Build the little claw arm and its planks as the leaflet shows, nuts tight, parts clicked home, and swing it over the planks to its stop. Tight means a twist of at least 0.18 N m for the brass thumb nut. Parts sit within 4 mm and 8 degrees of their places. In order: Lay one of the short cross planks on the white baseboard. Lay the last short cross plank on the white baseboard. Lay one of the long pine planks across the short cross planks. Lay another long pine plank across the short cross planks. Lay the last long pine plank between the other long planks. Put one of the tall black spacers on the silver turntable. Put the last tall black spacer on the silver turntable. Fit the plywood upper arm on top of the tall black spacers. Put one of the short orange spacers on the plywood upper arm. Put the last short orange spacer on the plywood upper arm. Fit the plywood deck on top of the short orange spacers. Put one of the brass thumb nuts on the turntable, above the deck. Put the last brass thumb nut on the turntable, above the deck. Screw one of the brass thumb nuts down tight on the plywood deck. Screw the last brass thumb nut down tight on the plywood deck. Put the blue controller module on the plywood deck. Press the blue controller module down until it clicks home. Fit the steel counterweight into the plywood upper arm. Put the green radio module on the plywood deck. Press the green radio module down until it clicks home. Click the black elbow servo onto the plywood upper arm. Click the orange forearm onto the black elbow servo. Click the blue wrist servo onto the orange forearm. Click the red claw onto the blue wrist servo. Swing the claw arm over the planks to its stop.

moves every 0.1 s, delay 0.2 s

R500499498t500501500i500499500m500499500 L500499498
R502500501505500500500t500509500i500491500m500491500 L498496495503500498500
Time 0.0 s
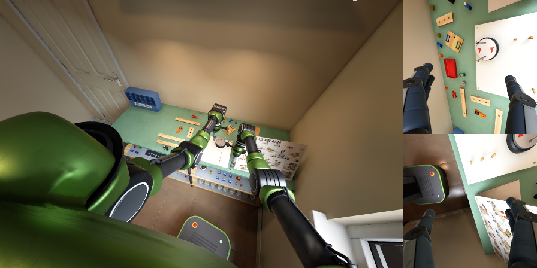C553 R556705354500600500546500589126t500425646i512574647m488574647e559623286 L531696408522588542459548422126t500575645i512426647m488426647e486633321

R504502505512499499500t500512500i500488500m500488500 L493491489508500496500
R508502506521498498500t500511500i500489500m500489500 L484487475512500494500
R511499505527497496500t500510499i500490499m500490499 L475484460514499493500
R515493500530495495500t500511500i500489500m500489500 L469486448513499494500
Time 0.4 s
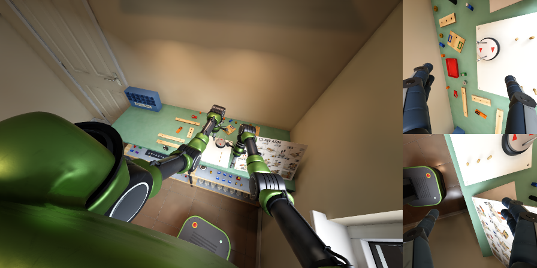C553 R557705356501599511545490589109t500436646i512562647m488562647e559630279 L529694405525584548461555426126t500575645i512426647m488426647e482639313

R519488496531494493500t500511500i500489500m500489500 L466490442510499495500
R522482490531492492500t500512500i500488500m500488500 L466496442507499497500
R525477485530491490500t500511500i500489500m500489500 L466501443504499498500
R527471478528489487500t500511500i500489500m500489500 L466506444
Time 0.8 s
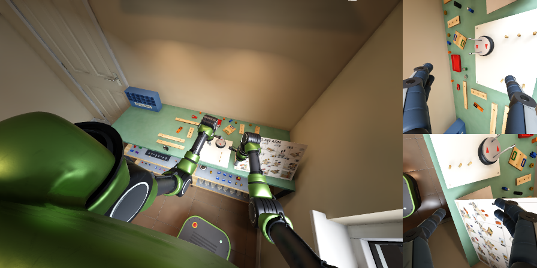C553 R563702357505589545538456582083t500449646i512550647m488550647e559646260 L519690388530575559466566433126t500575645i512426647m488426647e470653291

R529466471526488484500t500511500i500488500m500488500 L466509443499499501500
R530463464523488481500t500501500i500499500m500499500 L466512443498498502500
R532461460519488479500t500513498i500490499m500490499 L467513443496498502500
R532461457515488478500t500504500i500496500m500496500 L468515444495498502500
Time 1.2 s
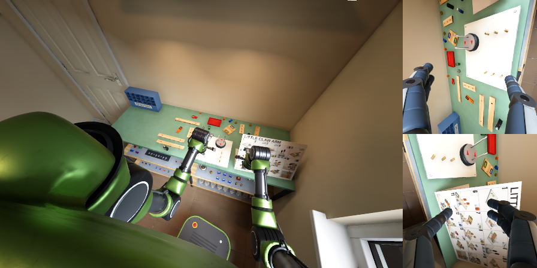C553 R572693351509571569520431569060t500460646i512538647m488538647e559653242 L508692371529575560467567433126t500575645i512426647m488426647e462657276

R533462456511488476500t500505500i500495500m500495500 L468516445494498503500
R534465456506488475500t500514497i500488498m500488498 L469518446493498503500
R537467457502489474500t500500501i500499500m500499500 L469519446492498504500
R541470459497491474500t500498500 L469520445492498504500
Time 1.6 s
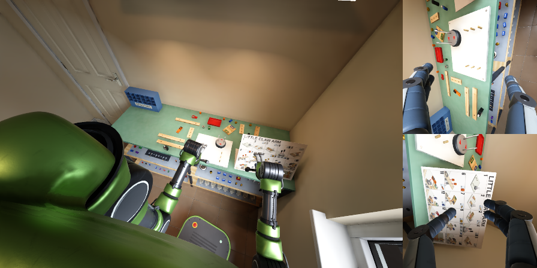C553 R585677335515554583487418556046t500468645i512532646m488532646e556658218 L496698350525579555467561428126t500575645i512426647m488426647e452657255

R544473461492492474500t500493501i500505501m500505501 L469519445491498504500
R548476464487495476500 L469519445490498504500
R552480467484497478500 L470519445490498504500
R555483471481500482500 L471519445489497505500
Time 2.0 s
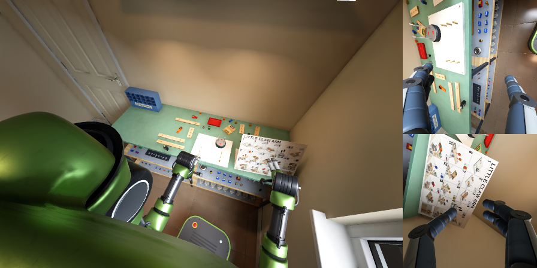C553 R600668322522554581457430558048t500467645i512532647m488532647e554657211 L485705332521586547466552421126t500575645i512426647m488426647e446653240

R557486473479502485500 L471519445489497505500
R559489475476505490500 L471519445488496505500
R560492476475507494500 L472519445488496505500
R555495481476508498500 L475517449489496504500
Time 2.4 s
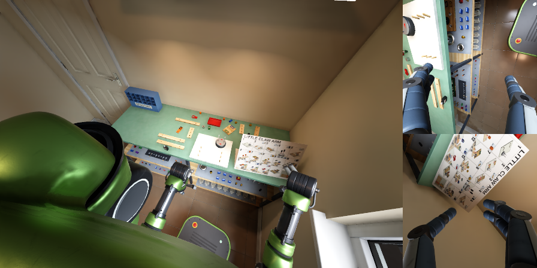C553 R619663312533566567446455571049t500466645i512532647m488532647e557658219 L475712313514592536466539414126t500575645i512426647m488426647e442648227

R545498486479508501500 L480514457490496504500
R530499492485507503500 L486510471
R516500496491504502500 L493505485
hold
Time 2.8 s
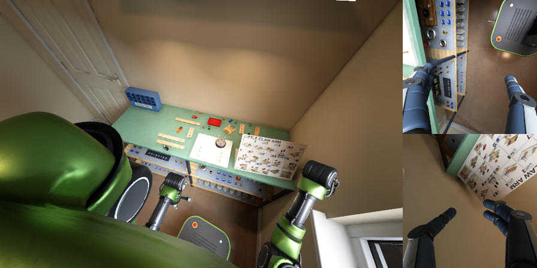C553 R636662306538580546452475584049t500466645i512532647m488532647e566655232 L468717297509596526469527409126t500575645i512426647m488426647e441643218

R500499499 L499500498499500500500
L499500499
hold
hold
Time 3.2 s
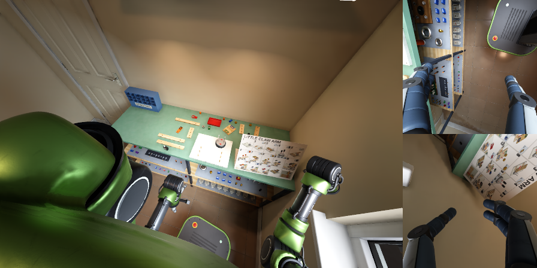C553 R637662305538582542454477586049t500466645i512532647m488532647e567655234 L467718296508597525469526409126t500575645i512426647m488426647e441643218

hold
hold
R499499499
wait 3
B501501501
B505505505
B512512514
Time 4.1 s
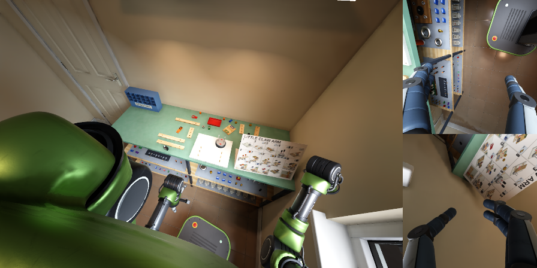C553 R637662306538582542454477586049t500466645i512532647m488532647e567655234 L467718296508597524469526409126t500575645i512426647m488426647e441643218

B520521524
B528529533
R497500506 B535537540
B540543547
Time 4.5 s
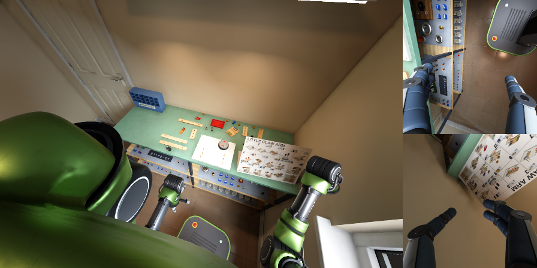C552 R637662307538582543454477585049t500466645i512532647m488532647e566655237 L466717297508596525469526409126t500575645i512426647m488426647e440643221

B543547552
B545549555
B546550555
B545550554
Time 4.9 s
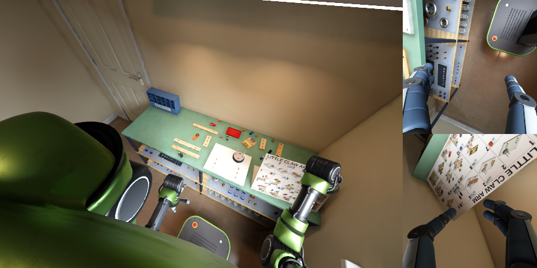C553 R637662305538582542454477586049t500466645i512532647m488532647e565655238 L467718296508597524469526408126t500575645i512426647m488426647e439643220

B543547552
B539543548
B535537543
B529531535
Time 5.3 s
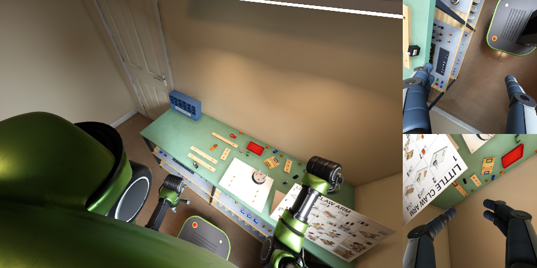C553 R637662305538582542454478586049t500466645i512532647m488532647e566655237 L467718295508597524469526408126t500575645i512426647m488426647e440643218

B522523526
B514515516
B506506507
hold
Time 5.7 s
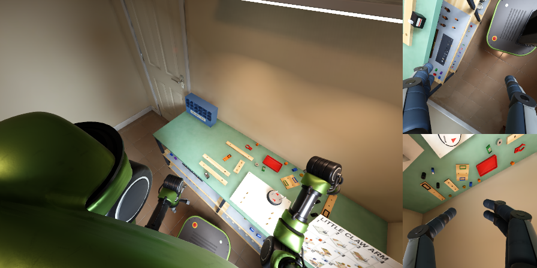C553 R637662304539582542454478586049t500466645i512532647m488532647e567655232 L467718294508597524469525408126t500575645i512426647m488426647e441642216

hold
R501501498 L501500498 B500500500
R499504502e501504502 L500505501e501506501
R498510503e501510501 L499511503e501511501
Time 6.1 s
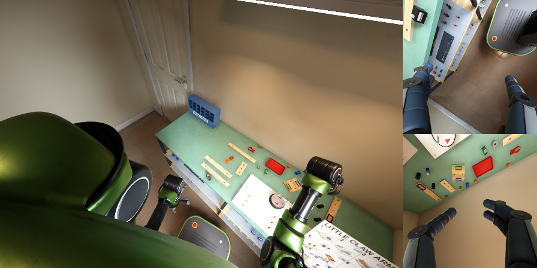C553 R637662305538582543454477586049t500466645i512532647m488532647e567655234 L467717296508597525469526409126t500575645i512426647m488426647e441643218

R498516502e500517501 L498517502e501517500
R499521500e500522500 L499521500e501522500
R500526498e499525499 L500526498e500525500
R500531497e498527498 L500531497e500527501
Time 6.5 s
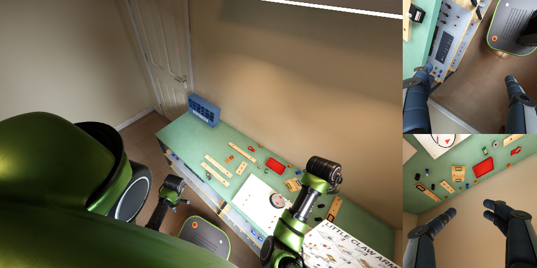C553 R637662305538582542454478586049t500466645i512532647m488532647e567656233 L467718295508597524469526408126t500575645i512426647m488426647e441644217

R500531498e499527498 L500532498e500527501
R500529499e499527499 L499529500e501527501
R499526500e500526500 L499527500e500526500
R499524500e500526500 L499525500e500526500
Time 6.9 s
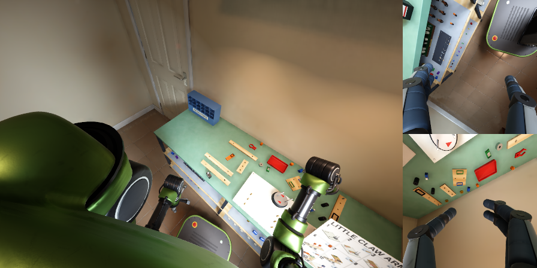C553 R637664306538582542454477586049t500466645i512532647m488532647e567656233 L467719296508597524469526409126t500575645i512426647m488426647e441644218

R499525499e500526500 L500525499e500526500
R500526499e500526500 L500526499e500526500
R500525499e500526500 L500525499e500526500
R499524499e500526501 L499524499e500526500
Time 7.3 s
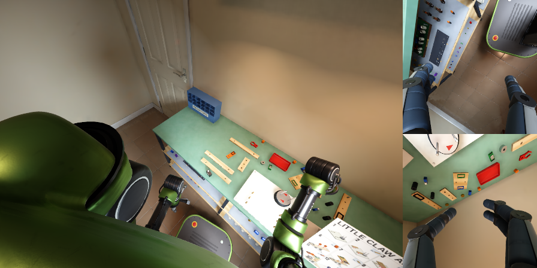C553 R637664305538582542454477586049t500466645i512532647m488532647e567655233 L467719296508597524469526408126t500575645i512426647m488426647e441643218

R499524499e500526501 L499525499e500526500
R499526499e500526500 L499526499e500526500
R499525499e500526500 L500525500e500526500
R499525499e500526500 L500525500e500526500
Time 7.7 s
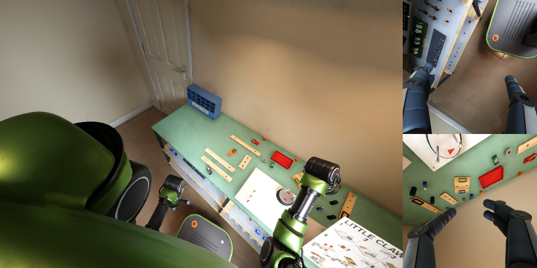C553 R637664305538582542454477586049t500466645i512532647m488532647e567656233 L467719296508597524469526408126t500575645i512426647m488426647e441644218

R500524499e500526501 L500525500e500526500
R500526499e500526500 L499527499e500526500
R500525499e500526501 L499526499e500526500
R499526499e500526500 L499526499e500526500
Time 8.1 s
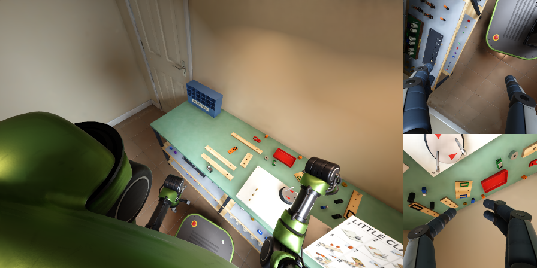C553 R637664305538582542454477586049t500466645i512532647m488532647e567656233 L467719296508597524469526409126t500575645i512426647m488426647e441644218

R499525500e500526500 L500525499e500526500
R499525500e500526500 L500525499e500526500
R499524500e501526501 L500524500e500526500
R500520499e501526502 L499521500e500526499
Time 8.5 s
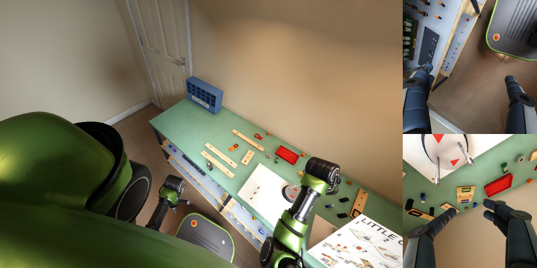C553 R637664305538582542454477586049t500466645i512532647m488532647e567655233 L467719296508597524469526409126t500575645i512426647m488426647e441643218

R500515499e502522503 L499516500e500522499
R500509499e501514502 L500510499e500514499
L500504499
hold
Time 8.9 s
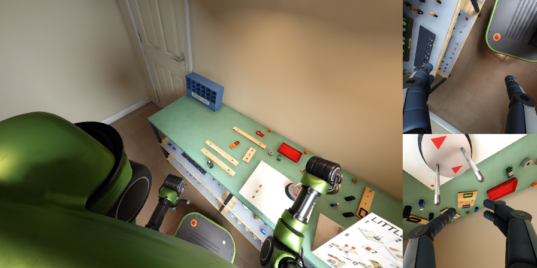C553 R637662305538582542454477586049t500466645i512532647m488532647e567655234 L467718296508597524469526409126t500575645i512426647m488426647e441643218

hold
R513504500495498502500
R529507500491495504500
R546511501486492506500
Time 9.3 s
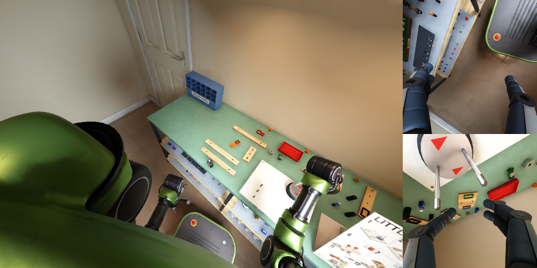C553 R638662305538583542453478586049t500466645i512532647m488532647e568655235 L467717296508597524469526409126t500575645i512426647m488426647e441643218

R555513501483490508500
R560515501482489509500
R561514501482488510500
R561514501483488510500
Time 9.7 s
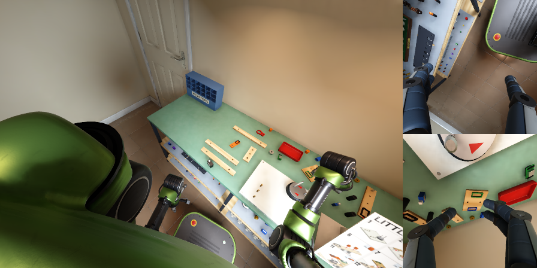C553 R655667306526592529446489583049t500466645i512532647m488532647e580649245 L467717296508597524469526409126t500575645i512426647m488426647e441643218

R561514501483488510500
R561516501484488511500
R558517502485488511500
R548518501488490509500
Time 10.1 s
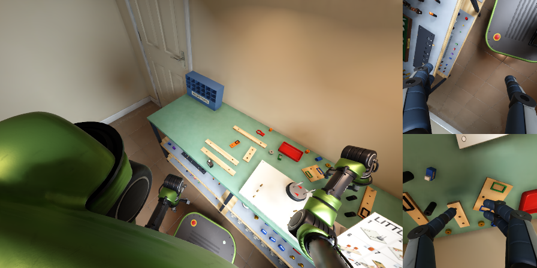C553 R676673306510599512435498576049t500466645i512532647m488532647e598637255 L467717295508597524469526409126t500575645i512426647m488426647e441643218

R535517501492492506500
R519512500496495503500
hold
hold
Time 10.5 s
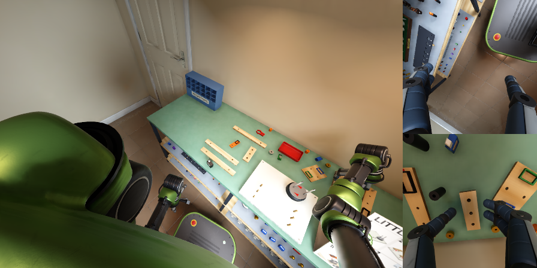C553 R689679306500600500427500569049t500466645i512532647m488532647e611622262 L467717295508597524469526409126t500575645i512426647m488426647e440643217

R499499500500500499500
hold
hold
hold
